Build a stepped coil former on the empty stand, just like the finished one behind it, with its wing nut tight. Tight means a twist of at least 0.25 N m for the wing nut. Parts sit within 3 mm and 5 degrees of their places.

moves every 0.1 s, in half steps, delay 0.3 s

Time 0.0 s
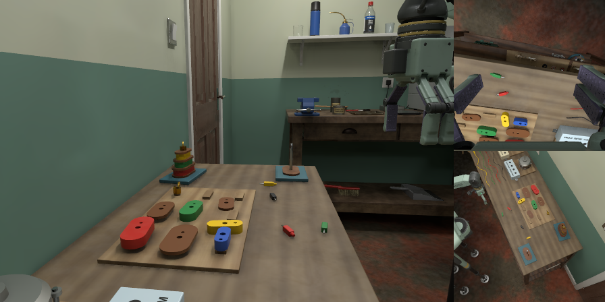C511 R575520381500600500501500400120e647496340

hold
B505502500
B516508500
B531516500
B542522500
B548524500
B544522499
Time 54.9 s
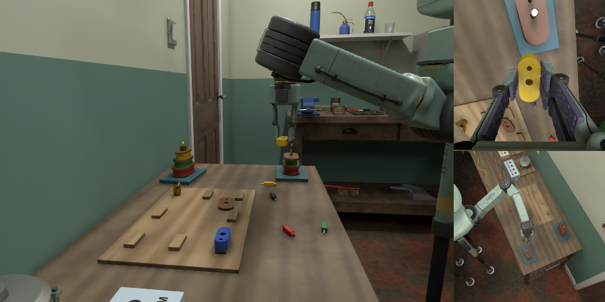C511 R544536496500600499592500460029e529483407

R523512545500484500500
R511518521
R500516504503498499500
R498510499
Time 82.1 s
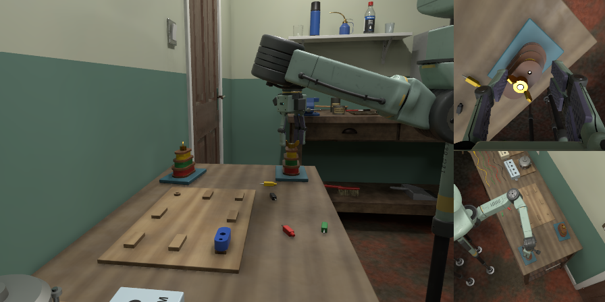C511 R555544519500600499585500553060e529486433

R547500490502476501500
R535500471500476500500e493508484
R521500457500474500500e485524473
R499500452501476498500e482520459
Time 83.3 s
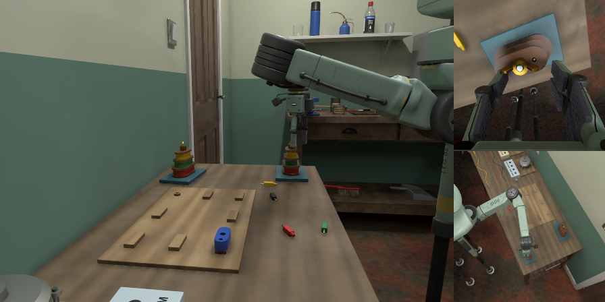C511 R557544515500600500546500589060e528486429

R525504452
R526502450
R511500477
hold
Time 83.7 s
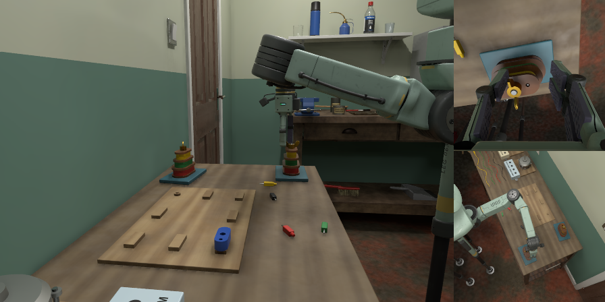C511 R550545520501600499533501595055e529486432

hold
hold
hold
hold
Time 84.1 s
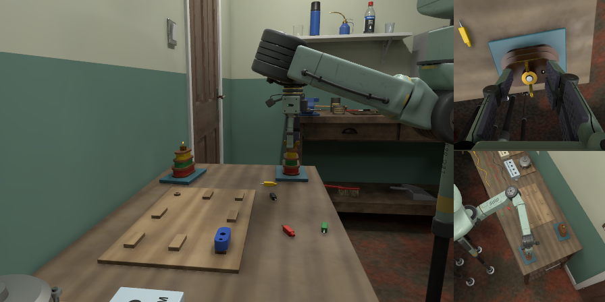C511 R553545513500600500532500595046e528485426

R500500500500500500464
hold
hold
hold
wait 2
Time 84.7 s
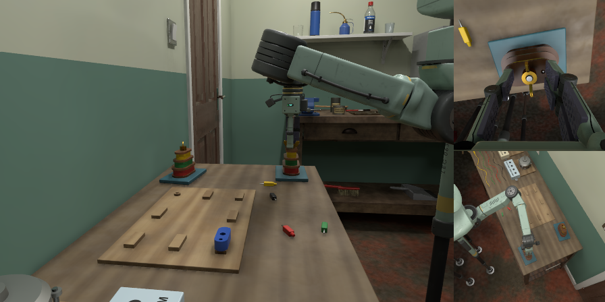C511 R553545513500600500532500595041e528485427

hold
hold
hold
hold
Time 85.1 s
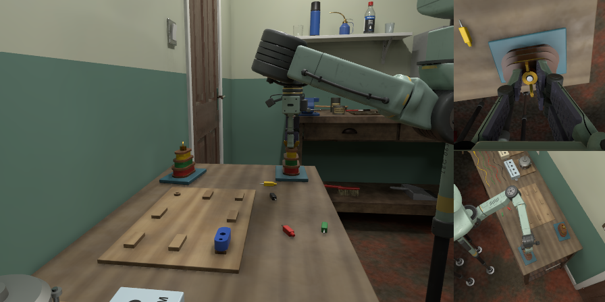C511 R553545513500600499532501595019e528485426

R501502503502508501500
R501504503500524500500
R502506501501550498500
R502506501501582498500
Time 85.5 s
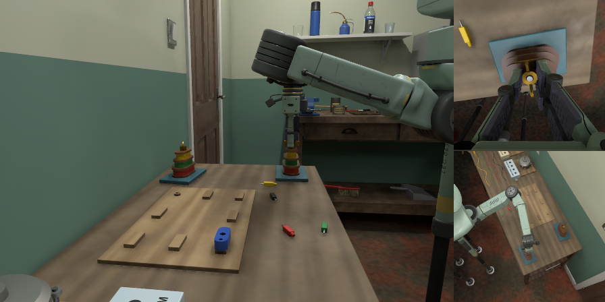C511 R553545513500600499532501595018e528485426

R502506501501604498500
R502506501500612500500
R500506500500612500500e490540505
R500506500500616500500
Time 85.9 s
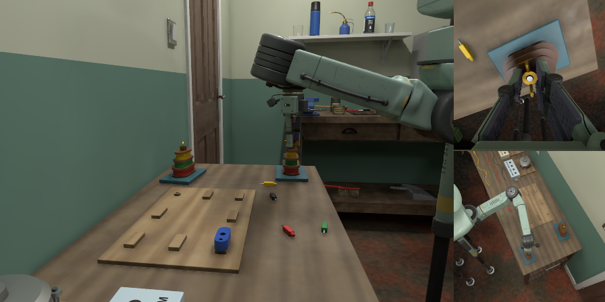C511 R553545513500600500561500579018e528488427

R500506500498614499500
R500506500498614499500
R500506500498612499500
R500506500500612500500
